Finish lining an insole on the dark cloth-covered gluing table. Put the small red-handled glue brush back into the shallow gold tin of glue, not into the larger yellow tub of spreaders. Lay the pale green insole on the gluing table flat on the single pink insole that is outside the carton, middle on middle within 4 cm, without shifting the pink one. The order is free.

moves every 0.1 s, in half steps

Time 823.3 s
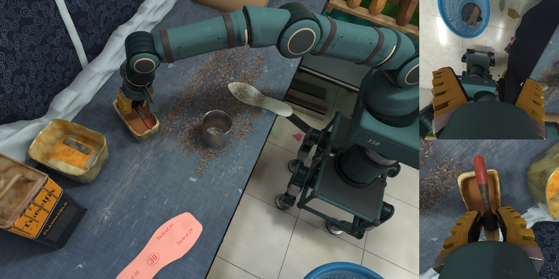C561 R460661365476597500424481437026e554606380 L619606290500600500410500544087e698549318

hold
hold
hold
hold
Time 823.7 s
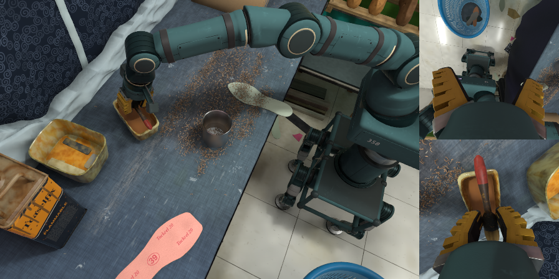C561 R460661365476597500424481437026e554606380 L619606290500600500410500544087e698549318

hold
hold
hold
hold
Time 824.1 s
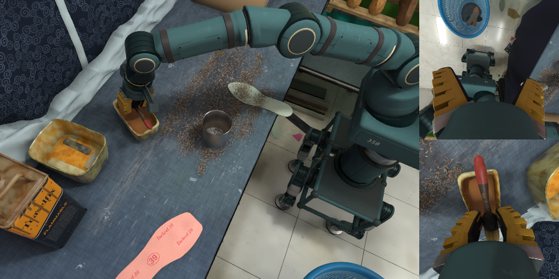C561 R460661365476597500424481437026e554606380 L619606290500600500410500544087e698549318

R500518500
R500536500500500502500
R500540500
R500532500
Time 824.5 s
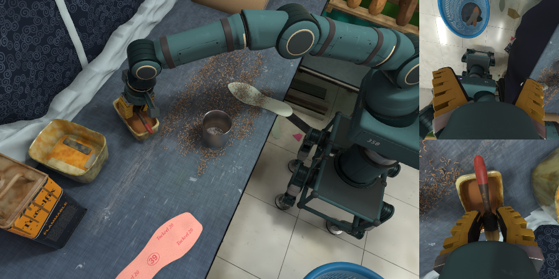C561 R460667365475597500424481437026e554607380 L619606290500600500410500544087e698549318

R500526500
R500518498500500500514
R500510498500500500508
hold
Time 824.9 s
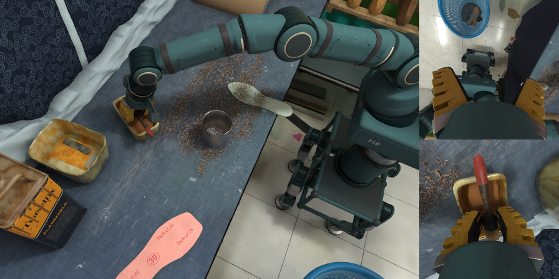C561 R460671364475597500424481437026e554609380 L619606290500600500410500544087e698549318

hold
hold
hold
hold
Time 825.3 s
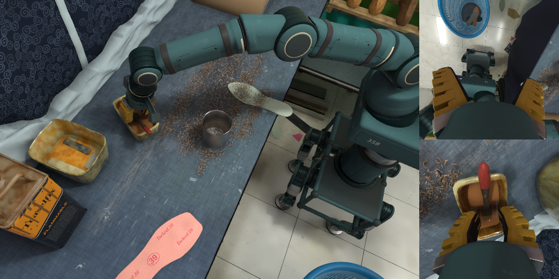C561 R460672364475597500424481437034e554609380 L619606290500600500410500544087e698549318

hold
hold
hold
hold
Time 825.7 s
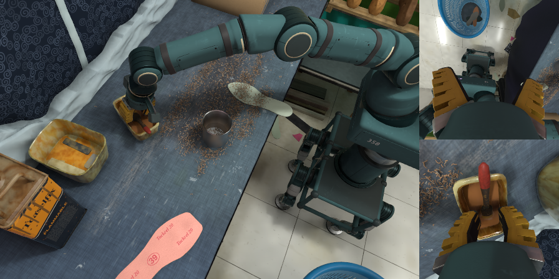C561 R460671364475597500424481437034e554609380 L619606290500600500410500544087e698549318

hold
hold
hold
hold
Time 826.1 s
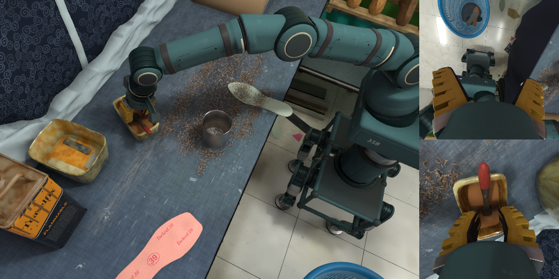C561 R460671364475597500424481437034e554609380 L619606290500600500410500544087e698549318

hold
R500496500 L500498500
R500486500e500486502 L500486500e500486500
R500472500e500470502 L500472500e500470500
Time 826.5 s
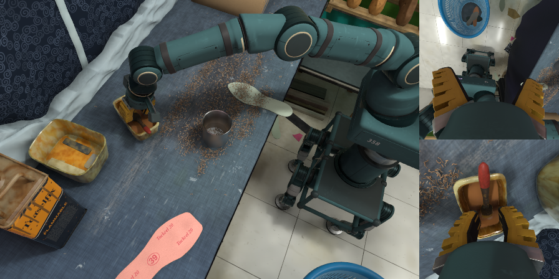C561 R460670364475597500424481437034e554608380 L619604290500600500410500544087e698548318

R500458502e500458502 L500458500e500460500
R500448502e500454502 L500450500e500458500
R500448500e500454500 L500448500e500456500
R500454498e500458500 L500454500e500458500
